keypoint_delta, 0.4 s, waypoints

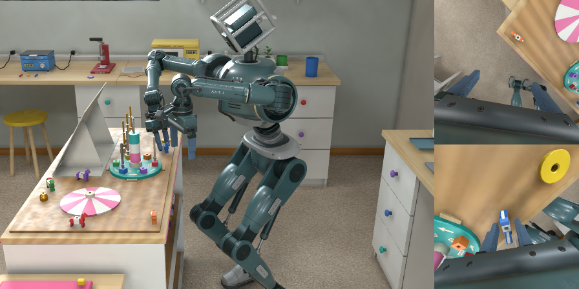R -228 847 2068, 20 97 -17, 65 0 76, 34. L -106 632 1509, 0 100 0, -51 0 86, 110. Base. Camera 887, 0 38 93, 100 0 0

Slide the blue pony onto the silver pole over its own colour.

R500500500518499521483500480 L500500500 B500500500
